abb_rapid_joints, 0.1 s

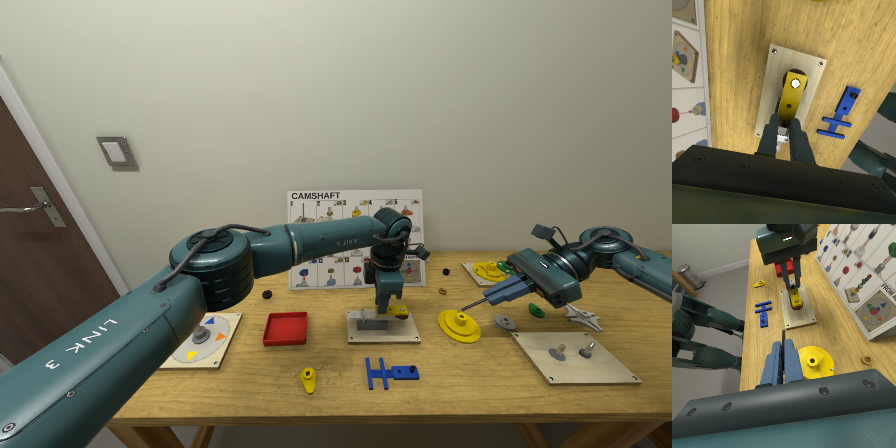R joints 59 70 -56 79 -46 86 -84, 460 -330 964, -1 82 -58, 100 0 -1, 4. L joints 91 -11 -96 53 -86 85 -25, 501 -111 901, 0 0 -100, -100 -1 0, 16. Torso joints 355. Base. Camera 121 -1 1312, 89 -1 -46, -1 -100 0
T_ROB_R: MoveAbsJ [58.7,69.7,-56.0,79.4,-46.4,86.5,-84.2], vmax, fine, tool0;
T_ROB_R: g_MoveTo 4.4;
T_ROB_L: MoveAbsJ [90.7,-11.4,-96.0,52.6,-85.9,85.4,-25.4], vmax, fine, tool0;
T_ROB_L: g_MoveTo 16.0;
Set_torso [354.9];
Set_base [0.0,0.0,0.0];

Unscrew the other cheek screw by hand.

T_ROB_R: g_MoveTo 0.4;
T_ROB_L: g_MoveTo 12.0;
Set_base [-0.2,0.0,0.0];
